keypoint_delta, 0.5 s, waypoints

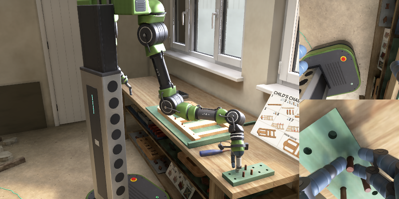R 381 740 1147, 6 100 8, 10 -8 99, 9, tips 0 -11 146, 12 20 147, -12 10 146. L -229 659 2079, -1 100 0, 95 1 31, 111, tips 0 65 146, 12 -63 147, -12 -63 147. Base. Camera 774, -1 32 95, 100 3 0

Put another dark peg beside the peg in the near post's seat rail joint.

R500500500501499509499501491t500507498i500501500m500495499 L500500500t500500500i500500500m500500500 B500500500
